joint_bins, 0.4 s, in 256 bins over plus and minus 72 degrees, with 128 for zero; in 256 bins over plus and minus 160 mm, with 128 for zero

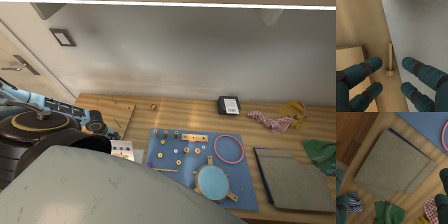R joints 87 94 -88 113 90 -88 -41, 378 -439 323, 0 0 -100, 50 87 0, 112, tips 19 -66 131, 19 66 131, -19 66 131, -19 -66 131. L joints 47 96 -112 116 59 -37 46, 168 426 59, -10 -2 -99, -98 -19 10, 23, tips 19 19 131, 19 -20 131, -19 -20 131, -19 20 131. Torso joints 842. Base. Head 29 57. Camera 113 33 748, 47 26 -84, 48 -88 0

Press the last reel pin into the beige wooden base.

128 128 128 128 128 128 128 255 128 128 128 128 128 128 128 128 128 128 128 128 127 124 127 124 127 130 130 53 128 128 128 128 128 128 128 128 128 128 128 128 128 128 128 128 128 128
